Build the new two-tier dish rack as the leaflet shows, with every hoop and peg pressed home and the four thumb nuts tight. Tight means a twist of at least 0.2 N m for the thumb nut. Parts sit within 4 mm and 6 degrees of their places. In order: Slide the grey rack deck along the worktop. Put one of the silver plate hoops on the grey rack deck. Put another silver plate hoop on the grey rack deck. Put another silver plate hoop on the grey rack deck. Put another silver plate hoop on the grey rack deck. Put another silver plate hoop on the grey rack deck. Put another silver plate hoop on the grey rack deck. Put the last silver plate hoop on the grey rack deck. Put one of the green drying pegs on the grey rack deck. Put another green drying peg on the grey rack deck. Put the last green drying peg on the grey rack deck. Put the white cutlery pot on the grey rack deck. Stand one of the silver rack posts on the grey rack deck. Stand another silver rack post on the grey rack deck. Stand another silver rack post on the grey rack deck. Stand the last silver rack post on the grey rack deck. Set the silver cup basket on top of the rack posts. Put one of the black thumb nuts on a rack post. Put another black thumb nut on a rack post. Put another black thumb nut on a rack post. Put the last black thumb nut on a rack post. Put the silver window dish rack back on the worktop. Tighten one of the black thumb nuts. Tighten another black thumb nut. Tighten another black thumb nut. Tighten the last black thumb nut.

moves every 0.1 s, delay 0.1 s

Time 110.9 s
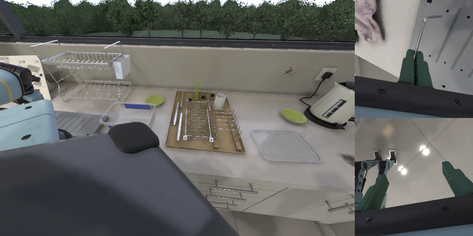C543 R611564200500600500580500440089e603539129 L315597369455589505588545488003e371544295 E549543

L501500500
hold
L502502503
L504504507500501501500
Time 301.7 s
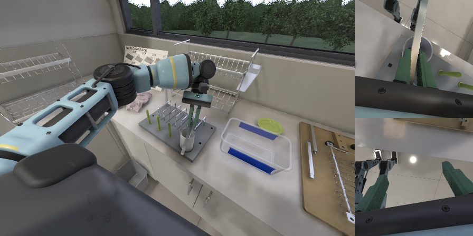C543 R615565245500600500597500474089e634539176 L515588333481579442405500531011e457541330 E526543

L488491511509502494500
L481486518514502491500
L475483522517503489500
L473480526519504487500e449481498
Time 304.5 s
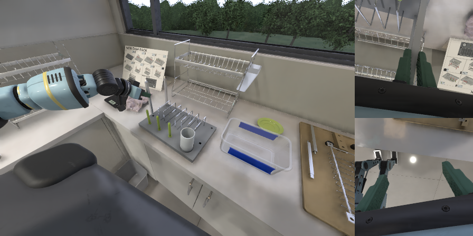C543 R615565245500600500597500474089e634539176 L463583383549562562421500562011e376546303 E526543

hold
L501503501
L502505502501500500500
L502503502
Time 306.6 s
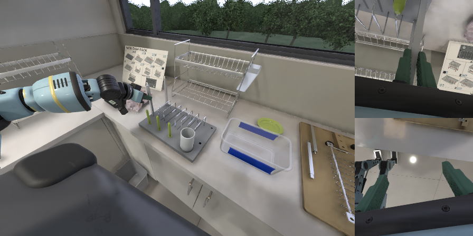C543 R615565245500600500597500474089e634539176 L464588384548561563421500561011e376547303 E526543

hold
L500504499
L500508500
L500509500
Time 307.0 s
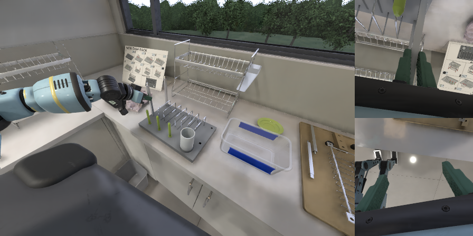C543 R615565245500600500597500474089e634539176 L464589384548561563421500561011e376547303 E526543

L500507500
L500504499
hold
hold
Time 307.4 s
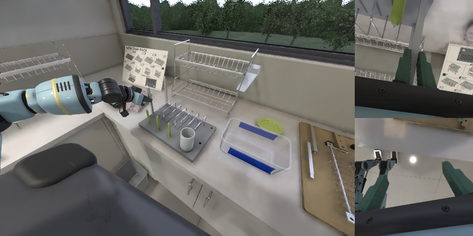C543 R615565245500600500597500474089e634539176 L464591384549561563421500561011e376548303 E526543

hold
L500501500499500501517
L501501500
hold
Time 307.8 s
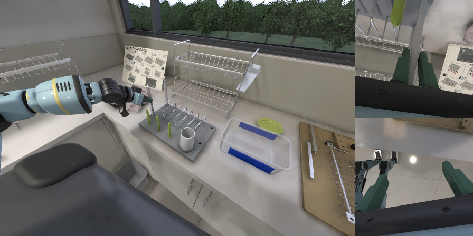C543 R615565245500600500597500474089e634539176 L464591384548561562421500561028e376548304 E526543

hold
hold
hold
hold
L495491493
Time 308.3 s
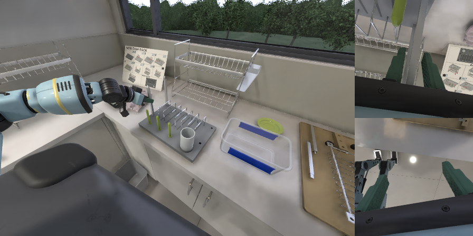C543 R615565245500600500597500474089e634539176 L464591384548562562421500561028e377548304 E526543

L491480488
L492465492
L497454497
L499453491
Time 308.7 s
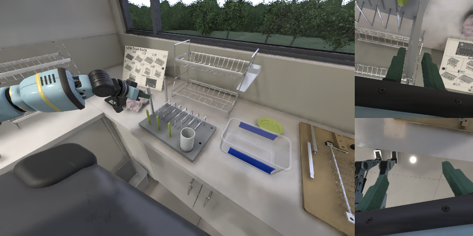C543 R615565245500600500597500474089e634539176 L461579381548561563421500561028e374546300 E526543

L499463483
L497492479
L496521480
L497536488
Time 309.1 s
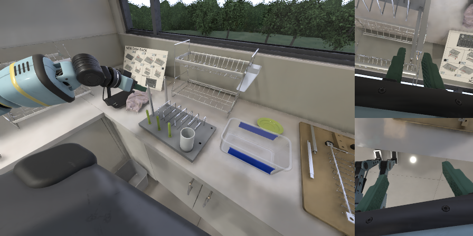C543 R615565245500600500597500474089e634539176 L460570373548562562421500561028e371544297 E526543

L500538497
L501534500
L500528500
L499516499
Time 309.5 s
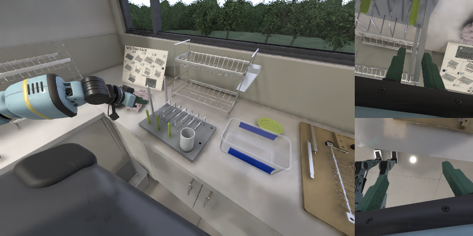C543 R615565245500600500597500474089e634539176 L460585371548562562421500561028e369546294 E526543

hold
hold
hold
B501499497
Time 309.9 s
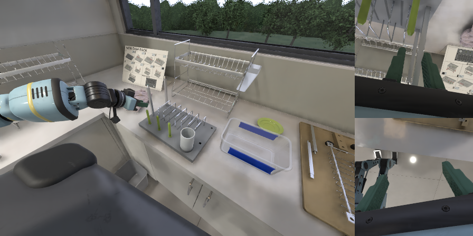C543 R615565245500600500597500474089e634539176 L460588371548562562421500561028e369547294 E526543

B504495487
B508490472
B512484457
B515480445
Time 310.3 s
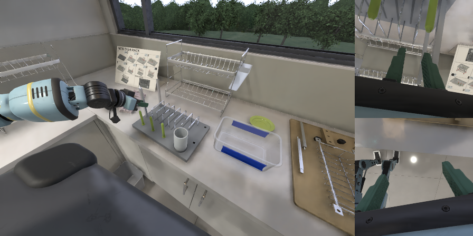C543 R615564245500600500597500474089e634539178 L460588371548561562421500561028e368547292 E527543

L502500500500500500500 B517477437
B518475433
B519474431
B518475434
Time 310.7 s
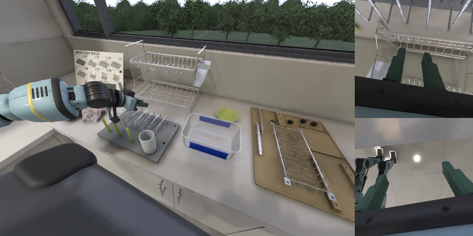C543 R615565245500600500597500474089e633539179 L460588371548562562421500561028e366547291 E526543

B516477440
B513481450
B510487462
B506492476
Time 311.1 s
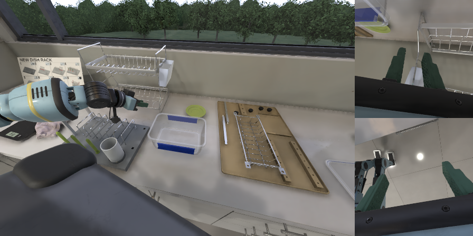C543 R614565245499600500597500474089e633539178 L460588371548562562421500561028e367547292 E526543

B503497489
B504498490
B510496478
L501500501 B517492462
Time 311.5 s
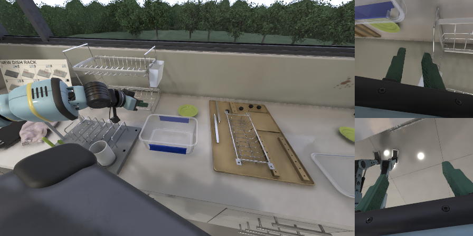C543 R615564245500600500597500474089e635539177 L460588371549561562421500561028e370547295 E527543

B522489448
B526486439
B529485433
B529485431
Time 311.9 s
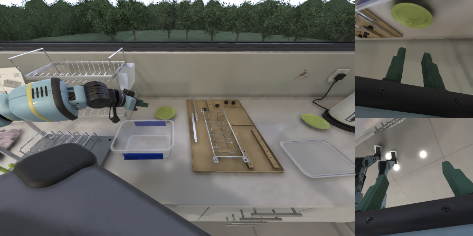C543 R615565245500600500597500474089e633539179 L460588371548562562421500561028e366547290 E526543

B528485432
B526486438
B522489447
B517492460
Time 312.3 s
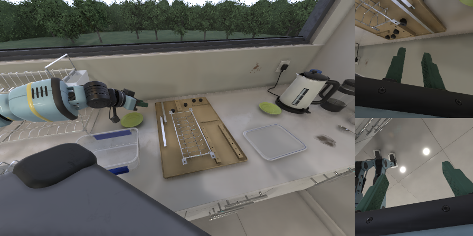C543 R615565245500600500597500474089e633539178 L460588371548562562421500561028e366546291 E526543

B511495474
B505498489
hold
hold
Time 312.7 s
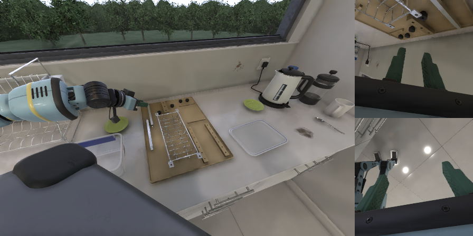C543 R615565245500600500597500474089e634539176 L460588371548562562421500561028e369546294 E526543

hold
hold
hold
hold
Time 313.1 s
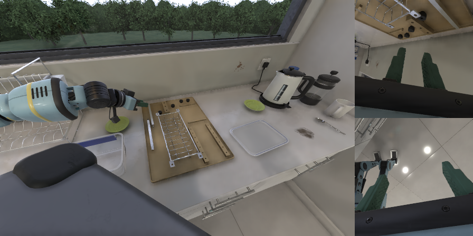C543 R615565245500600500597500474089e634539176 L460588371548562562421500561028e369547294 E526543

hold
hold
hold
hold
L500501500495499499492
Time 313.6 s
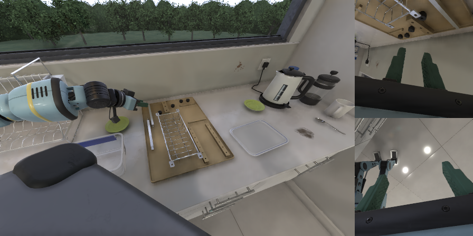C543 R615565245500600500597500474089e634539176 L460588371548562562421500561028e369547294 E526543

L500502499489498498500
L500502498483496498500
L500503498478495498500
L501502497476494499500
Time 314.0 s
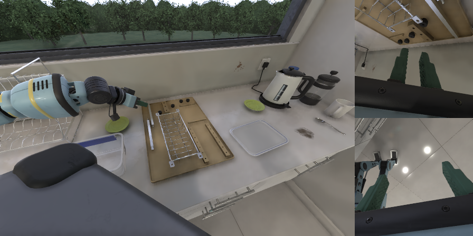C543 R615565245500600500597500474089e634539176 L460589371548569554419511557020e371546296 E526543

L501502496476494499500
L501502496478494500500
L501502497480494501500
L501501498479494501500
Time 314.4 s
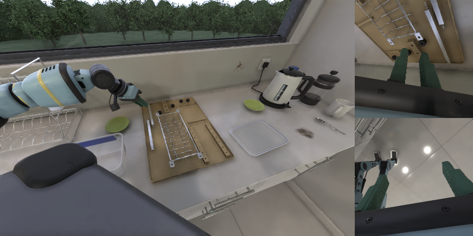C543 R615565245500600500597500474089e634539176 L460590369545584530415531542020e376546303 E526543

L500501497478493502500
L500501496477492504500
L500501496476491505500e521496519
L500501496477491506500e523495519
